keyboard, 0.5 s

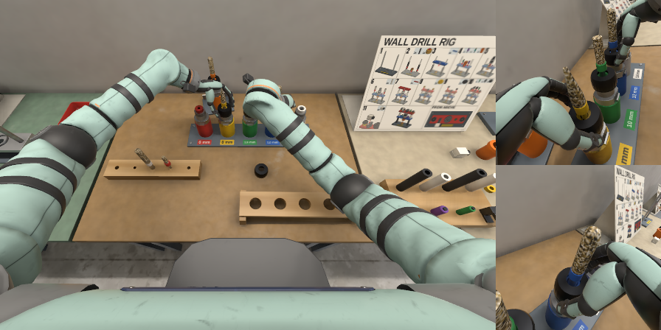R 91 469 464, -16 88 44, 94 0 34, 48, tips 10 8 105, 20 69 106, 4 69 105. L -76 473 470, 35 88 -32, -67 0 -74, 48, tips 14 -8 105, 20 -68 105, 5 -69 105. Base. Head 0 56. Camera 1395, 0 87 48, 100 0 0

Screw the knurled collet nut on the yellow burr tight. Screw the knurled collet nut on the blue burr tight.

R> f2 w1 q10 thumb 2 1 0 middle 1 -2 0 L> r1 q10 thumb -2 -1 0
